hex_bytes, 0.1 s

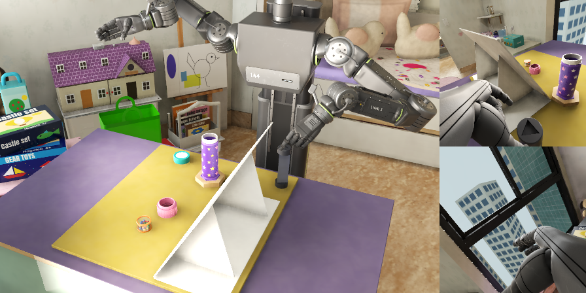R -339 439 1396, -46 32 -83, -87 0 48, 81, tips 13 -10 103, 18 89 104, 3 89 105, -11 90 102, -24 88 86. L 211 690 1169, -39 86 32, 63 0 78, 48, tips 13 2 105, 13 -80 105, 5 -37 63, -9 -34 55, -18 -33 50. Base. Camera 868, 0 52 86, 100 0 0

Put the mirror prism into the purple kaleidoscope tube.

80080080080080080000080080080080080080080080080080080080080080080080080185B80080080079B8007DF802800816804800800800800800800800800800800800800
